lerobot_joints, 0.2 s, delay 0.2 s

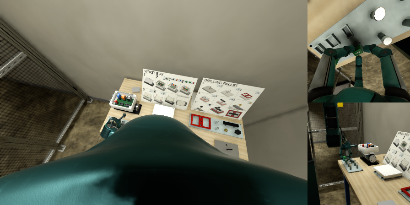R joints -64 -3 101 -30 -71 -130, 272 275 43, 0 0 -100, -96 -29 0, 26, tips 0 -21 152, 18 11 152, -18 10 152. Torso joints 826. Base. Camera 93 1 853, 45 1 -89, 1 -100 0
{"j1.pos": -64.2, "j2.pos": -2.7, "j3.pos": 101.1, "j4.pos": -30.1, "j5.pos": -71.3, "j6.pos": -130.1, "grip.pos": 18, "thumb_x.pos": 0.0, "thumb_y.pos": -21.5, "thumb_z.pos": 152.2, "index_x.pos": 18.5, "index_y.pos": 10.7, "index_z.pos": 152.2, "middle_x.pos": -18.1, "middle_y.pos": 10.5, "middle_z.pos": 152.2, "t1.pos": 826.1, "forward.pos": 0.0, "left.pos": 0.0, "turn_left.pos": 0.0}

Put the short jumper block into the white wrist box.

{"j1.pos": -64.2, "j2.pos": -2.8, "j3.pos": 101.2, "j4.pos": -30.1, "j5.pos": -71.3, "j6.pos": -130.1, "grip.pos": 9, "thumb_x.pos": 0.0, "thumb_y.pos": -15.1, "thumb_z.pos": 152.2, "index_x.pos": 12.5, "index_y.pos": 7.5, "index_z.pos": 152.3, "middle_x.pos": -12.2, "middle_y.pos": 7.4, "middle_z.pos": 152.3, "t1.pos": 826.1, "forward.pos": 0.0, "left.pos": 0.0, "turn_left.pos": 0.0}
